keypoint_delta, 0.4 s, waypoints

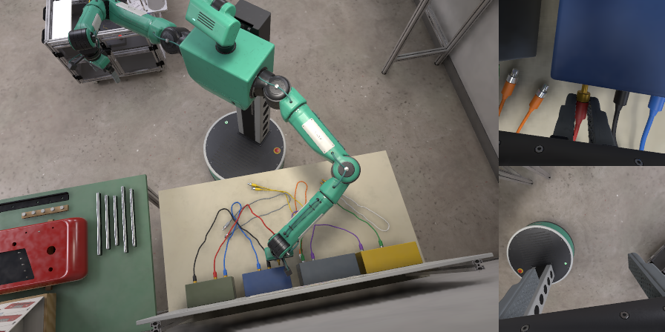R -643 1170 857, 0 100 0, -85 0 53, 110. L 83 1477 120, 2 99 -14, -98 0 -17, 15. Base. Camera 1546, -3 94 35, 100 3 0

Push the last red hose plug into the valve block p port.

R500500500500500500500500500 L501500494507499497493499494 B500500500
